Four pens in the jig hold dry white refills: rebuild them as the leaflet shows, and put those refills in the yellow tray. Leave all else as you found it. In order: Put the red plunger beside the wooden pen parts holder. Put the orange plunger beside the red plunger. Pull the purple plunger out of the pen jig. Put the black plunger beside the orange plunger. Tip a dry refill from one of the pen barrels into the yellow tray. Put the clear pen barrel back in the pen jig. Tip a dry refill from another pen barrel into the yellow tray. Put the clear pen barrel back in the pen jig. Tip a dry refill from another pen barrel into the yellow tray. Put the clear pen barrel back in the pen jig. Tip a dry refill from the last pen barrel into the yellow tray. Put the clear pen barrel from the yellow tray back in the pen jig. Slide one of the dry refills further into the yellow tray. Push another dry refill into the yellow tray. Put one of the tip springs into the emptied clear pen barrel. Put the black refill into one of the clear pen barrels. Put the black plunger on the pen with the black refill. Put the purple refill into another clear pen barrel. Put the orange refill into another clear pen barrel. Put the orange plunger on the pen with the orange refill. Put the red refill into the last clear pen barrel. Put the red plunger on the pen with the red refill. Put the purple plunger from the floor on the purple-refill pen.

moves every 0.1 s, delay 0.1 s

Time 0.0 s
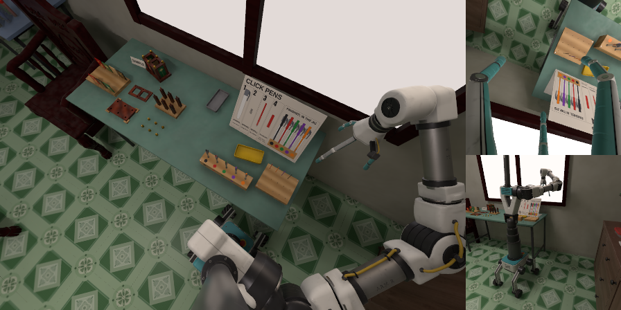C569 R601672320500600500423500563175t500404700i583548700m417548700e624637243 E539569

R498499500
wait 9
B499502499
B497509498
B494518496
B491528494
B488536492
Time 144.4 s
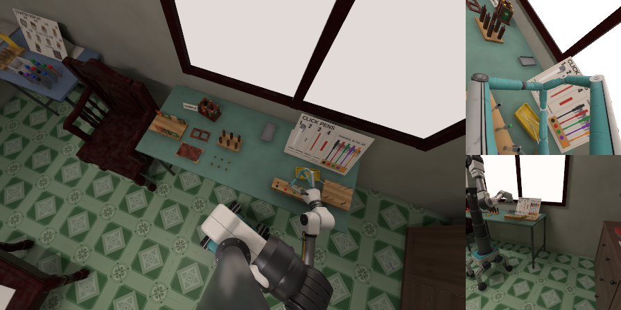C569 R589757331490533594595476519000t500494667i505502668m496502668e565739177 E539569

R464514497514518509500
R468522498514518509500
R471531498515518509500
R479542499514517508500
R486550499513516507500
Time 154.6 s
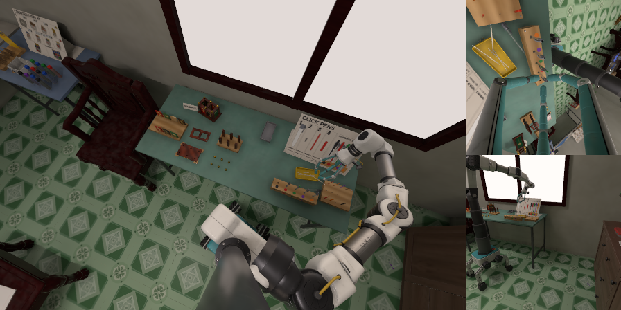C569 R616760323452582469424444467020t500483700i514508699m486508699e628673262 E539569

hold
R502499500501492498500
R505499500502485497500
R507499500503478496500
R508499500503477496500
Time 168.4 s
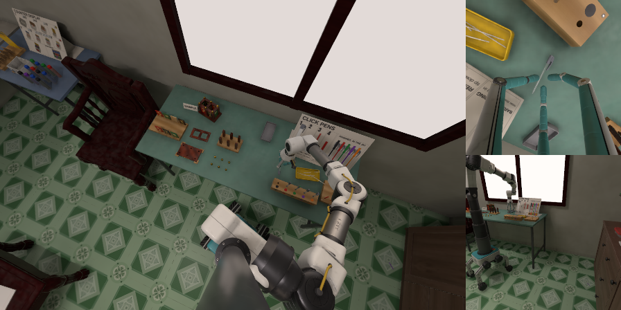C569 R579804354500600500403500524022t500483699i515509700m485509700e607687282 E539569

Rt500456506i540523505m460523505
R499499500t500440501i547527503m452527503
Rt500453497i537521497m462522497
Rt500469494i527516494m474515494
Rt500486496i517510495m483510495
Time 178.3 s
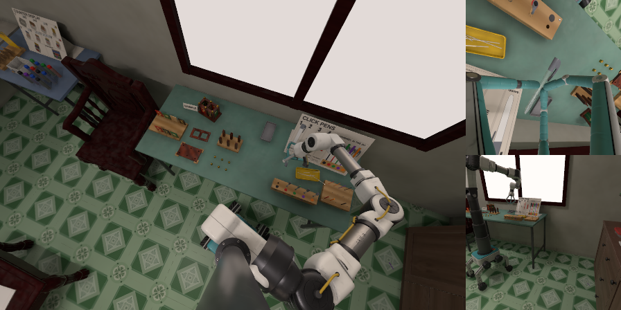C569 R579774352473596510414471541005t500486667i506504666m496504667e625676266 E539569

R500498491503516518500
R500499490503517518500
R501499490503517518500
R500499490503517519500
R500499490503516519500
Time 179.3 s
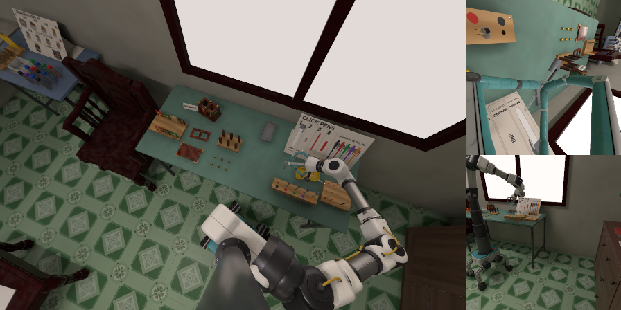C569 R577771347440569540468434568005t500486667i506504666m496504667e631694235 E539569

R498500490503517518500
R498500490502517518500
R497500490502517518500
R497500490502517517500
R496500489503518517500
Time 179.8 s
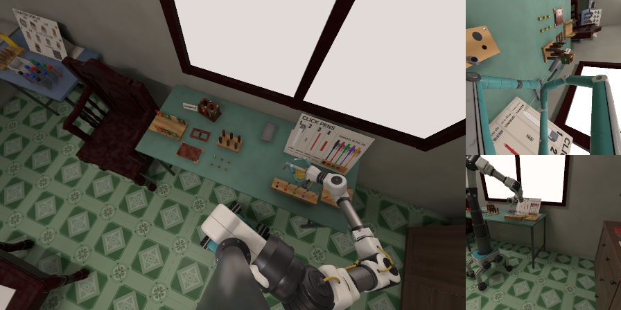C569 R576771344436551557504428569005t500486667i506504666m496504667e628704219 E539569

R496499489503518517500
R495499489502518518500
R496499490502518518500
R496500491502518517500
R495500490502518517500
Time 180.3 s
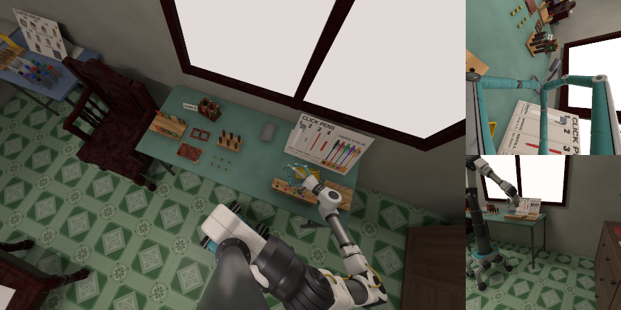C569 R575769341442533574540432562005t500486667i506504666m496504667e620714204 E539569

R495499490502518517500
R495499490502518517500
R495499490502518517500
R494499491502519517500
R494499491502519516500
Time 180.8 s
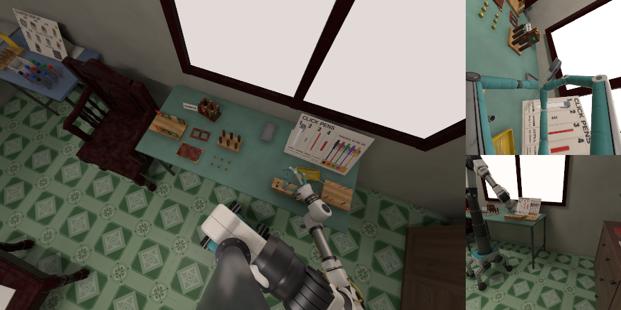C569 R575768338457519588569444546005t500486667i506504666m496504667e606724190 E539569

R494499491502519516500
R494498491502519516500
R494498491502519517500
R494498491502519516500
R493498491503519516500
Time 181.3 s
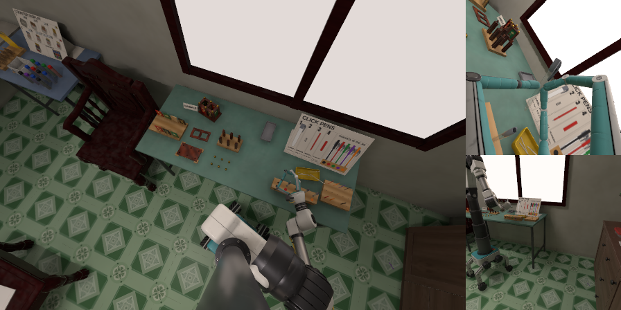C569 R575767335479508597590464523005t500486667i506504667m496504667e582735179 E539569

R493499492502519516500
R493499492502519516500
R494502492502519516500
R494507493502520516500
R495521495502519515500
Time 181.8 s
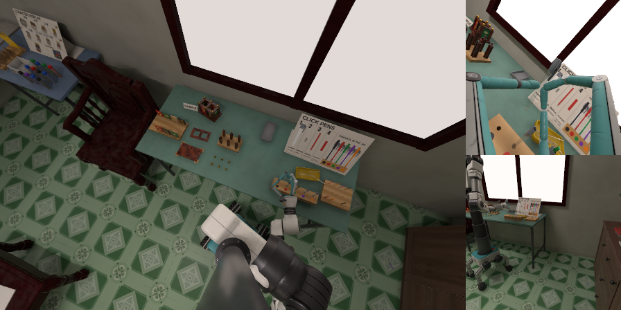C569 R575767332505503600599486496005t500486667i506504667m496504667e550740176 E539569

R495531497502517513500
R496528499501511509500
R498516500501506505500
hold
hold
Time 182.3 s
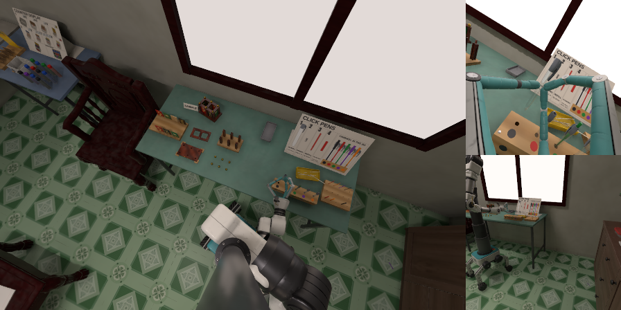C569 R575776330522503597597501478005t500486667i506504667m496504667e525740183 E539569

hold
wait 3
R499499502
hold
hold
R500500501
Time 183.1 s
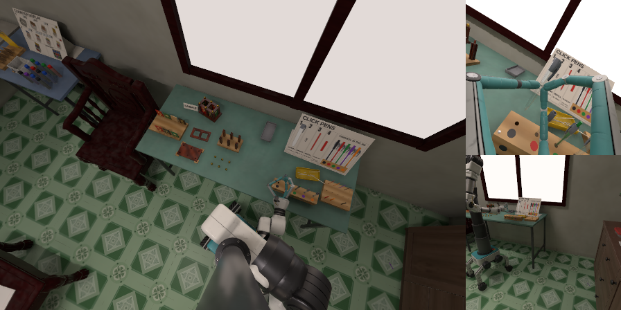C569 R575776330523503597597502477005t500486667i506504667m496504667e525740183 E539569

hold
hold
R499509501500502501500
R498516501500504503500
R497517501
R498510501
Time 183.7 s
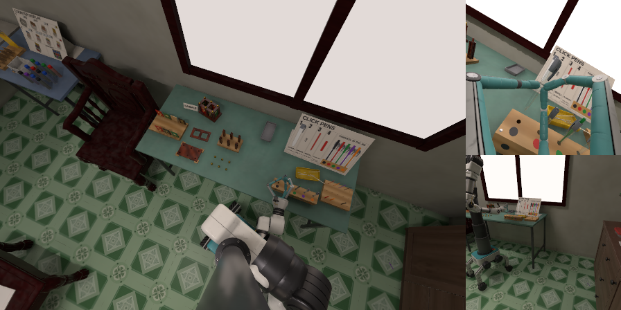C569 R575780330525503597597503475005t500486667i506504667m496504667e523740185 E539569

hold
R500501500
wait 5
R499500500
hold
hold
hold
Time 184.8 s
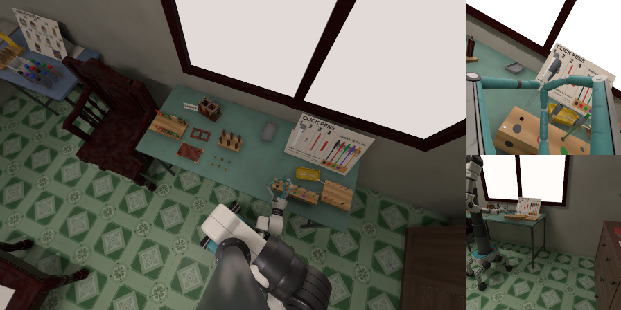C569 R575782330526503597596504474005t500486667i506504667m496504667e522741186 E539569

R500499500e507500496
Re513500492
Re519501490
Re520501490
Re521501490
Re521501490
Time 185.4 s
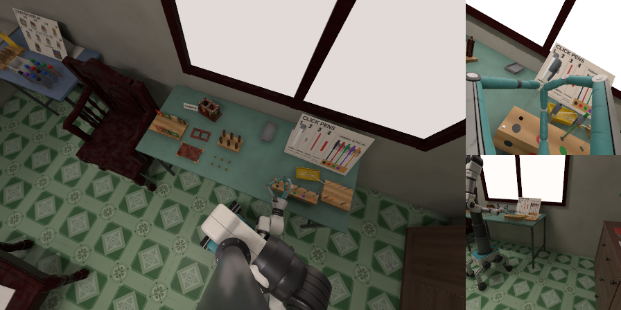C569 R576782330526503597596504474005t500486667i506504667m496504667e526741184 E539569

Re522501491
Re522500491
Re523500492
Re525500492
Re528500493
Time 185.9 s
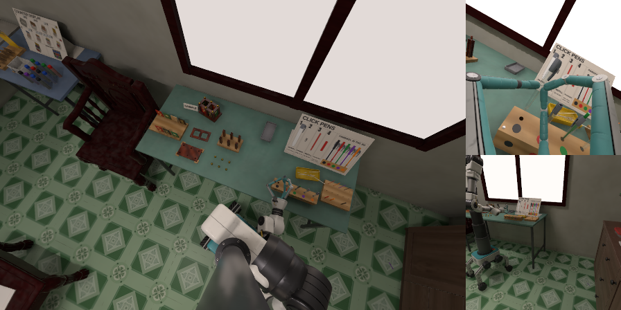C569 R576782330526503597596504474005t500486667i506504667m496504667e535741180 E539569

R499499501e530500493
R499501501499502500500e519500496
R498502500499505500500e498500501
R498503500499508499500
R497504499499509499500
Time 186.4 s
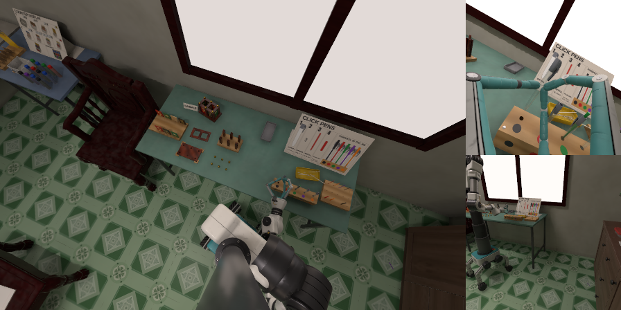C569 R575782330528503596596504472005t500486667i506504667m496504667e543741178 E539569

R498504499498510499500
R498504499498510499500
R499504499498511499500
R498504499499511498500
R498505499499510499500
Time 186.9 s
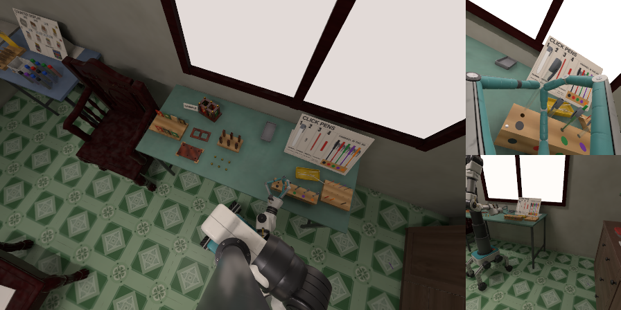C569 R576784329541505591591502458005t500486667i506504667m496504667e529741182 E539569

R499507500499508499500
R499506500499505499500
hold
hold
hold
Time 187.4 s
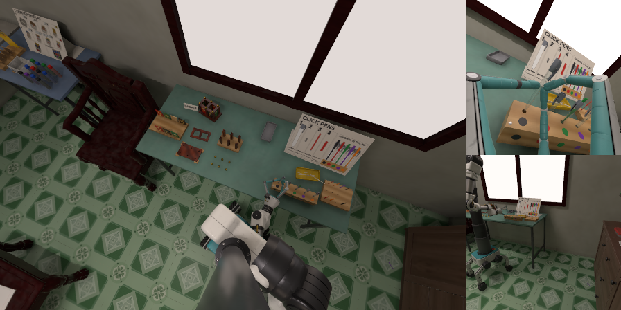C569 R576787328551505586586500449005t500486667i506504667m496504667e523741186 E539569

R500500501
R500503501
R500506501
R500509501e511503501
R499509500e512504501
R499509500e513504500
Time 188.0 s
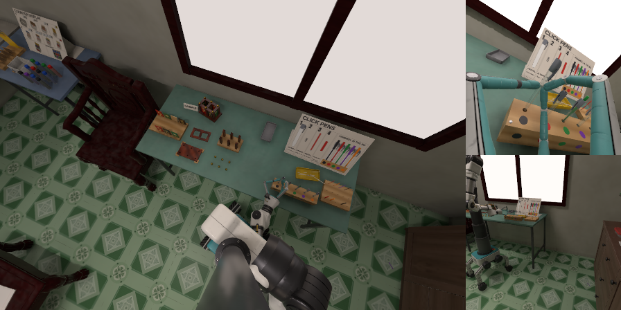C569 R577789329551505586586500449005t500486667i506504667m496504667e525742187 E539569

R499509500e513503500
Re510502501
hold
hold
hold
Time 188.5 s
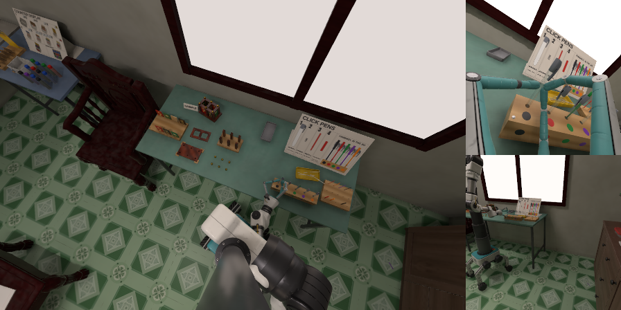C569 R577792329551505586586500449005t500486667i506504667m496504667e529743187 E539569

Rm503497497
Rt500503499i500499499m501498498
Rt500501500i503501500m496501499
R498499499t500497501i508504501m490504500
R497498497i509504501m490504501
R496498495t500497501m492504501e502499493
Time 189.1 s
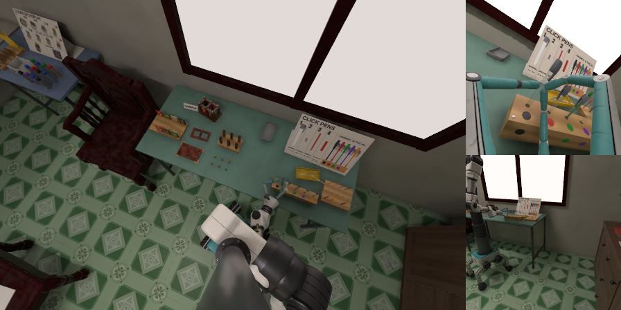C569 R577792328551505586586500449011t500486667i509506667m492506667e529743187 E539569

R495498494i502501500e506499492
R495497493m496501500e509499490
R495496493m499500500e509498490
Rm501499500e506499493
Rm502499500
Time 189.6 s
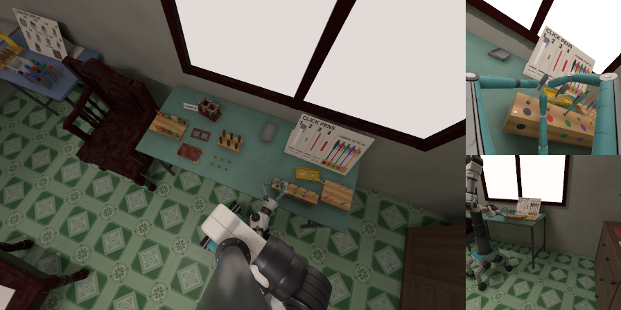C569 R575791326551505586586500449023t500483668i515509668m483509668e530742184 E539569

R499499500
Rm501500500
hold
hold
R497488498t500501499i499500499m501500499
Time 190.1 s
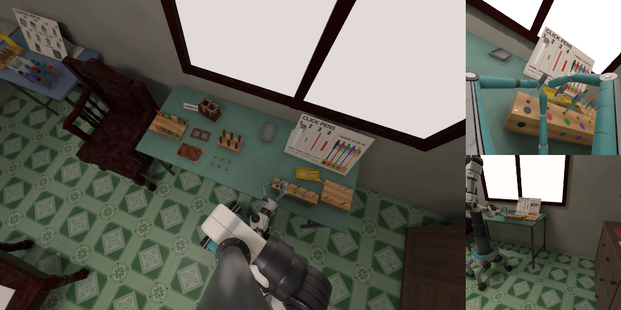C569 R574790325551505586586500449022t500483668i515509668m485509668e531742183 E539569

R496475495500499499500t500504498i496498498m504498498
R497459494500496494500t500502500i498499500m502499500
R499451495500491488500t500501500i499499500m501499500
R503452498500487483500t500503499i496498499m504498499e525492473
R506459499499485482500t500501500i499499500m501499500e541495475
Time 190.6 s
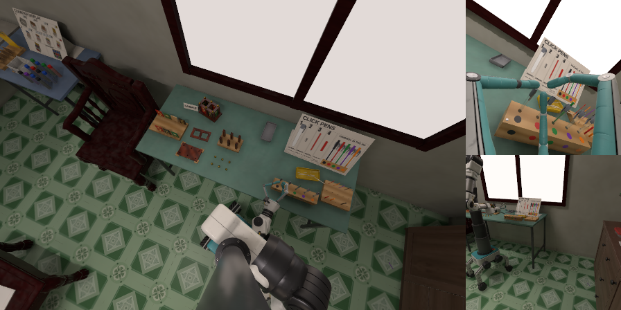C569 R574777323546502589589493454016t500486667i513507667m487507667e528739177 E539569

R509469500499485481500t500503499i497498499m503498499e554496480
R511477501499485481500t500499501i502501501m498501501e563496484
R513486501499485481500e571495489
R515492502499484481500e577492493
R516496502498484481500e579489497
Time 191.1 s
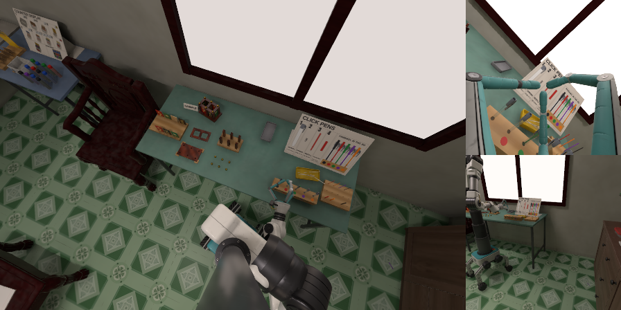C569 R576765324525494597591467475014t500487667i512507667m488507667e548737169 E539569

R516498502498484482500
R516499502497484482500
R516500502497484482500
R517500503497484482500
R517499503497483482500
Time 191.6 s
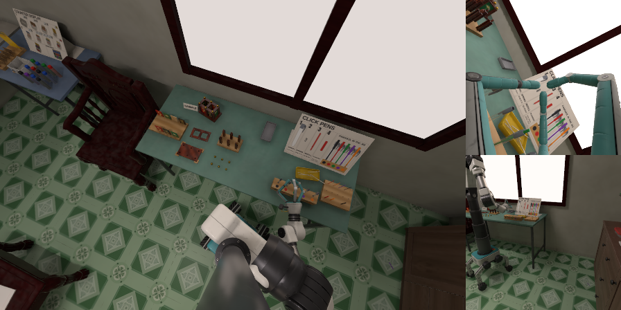C569 R581765325499494600582443497015t500487667i512507667m488507667e579731169 E539569

R516498503496483482500
R516498502496483482500
R516498502496483483500
R516498502496483483500
R516498503495483483500
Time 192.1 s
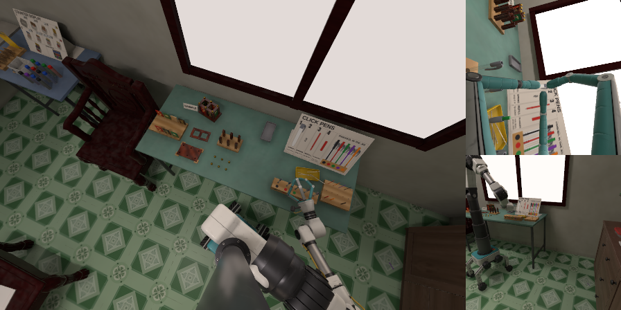C568 R586765326475503597563424518015t500487667i512507667m488507667e605718176 E539569

R516498503495482483500
R516497503495482484500
R516497503495482484500
R515497503495482484500
R515497504494482484500
